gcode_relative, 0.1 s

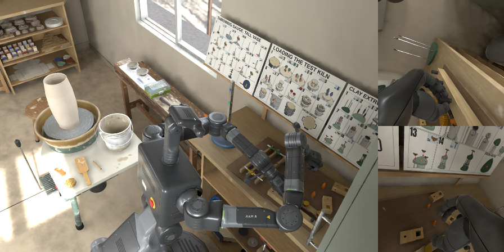R 604 -199 201, 6 18 -98, 85 -53 -4, 36, tips 15 21 124, 24 72 125, 6 72 125, -10 40 66, -21 39 59. L 497 -230 67, 47 -13 -87, 0 99 -15, 8, tips 15 -33 124, 24 -55 125, 7 -56 125, -10 -40 66, -21 -39 59. Base. Camera -292 -838 1315, 33 67 -67, 90 -44 0

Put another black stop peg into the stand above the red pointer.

T1 G91 G1 X0.0 Y0.0 Z0.0 A0.0 B0.0 C0.0 S35.4
T2 G91 G1 X0.1 Y-0.6 Z9.4 A0.0 B0.0 C0.0 S0.0
T2 M100 (thumb) -0.9 3.0 0.8
T2 M100 (index) -0.1 -1.3 -0.6
T2 M100 (middle) 0.2 -1.3 0.8
T2 M100 (little) 0.9 -0.1 -1.5
